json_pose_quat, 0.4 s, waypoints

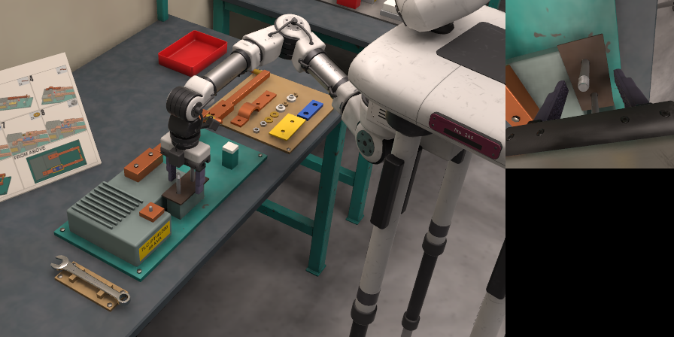R 580 297 939, 0 1 -100, -98 -18 0, 70. Base. Camera -378 1173 2044, 50 -59 -63, -73 -68 5
{"arm": {"position": [0.580, 0.297, 0.939], "rotation": [0.004, -0.767, 0.642, 0.003], "gripper": 0.070}, "base": [0.000, 0.000, 0.000]}

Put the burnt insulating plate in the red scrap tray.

{"arm": {"position": [0.580, 0.297, 0.932], "rotation": [0.004, -0.767, 0.642, 0.004], "gripper": 0.030}}
